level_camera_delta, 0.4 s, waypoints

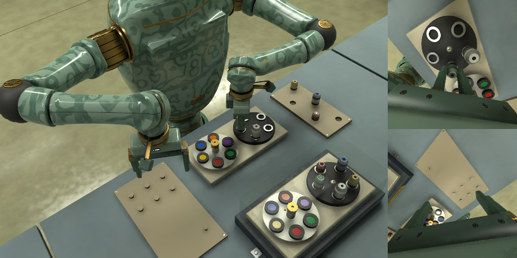R -138 722 524, 0 100 0, -99 0 -11, 108. L 79 843 777, 0 100 0, -9 0 -100, 25. Camera 1764, -6 74 67, 100 8 0

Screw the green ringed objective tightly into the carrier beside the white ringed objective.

R500500500 L500499501500500500514
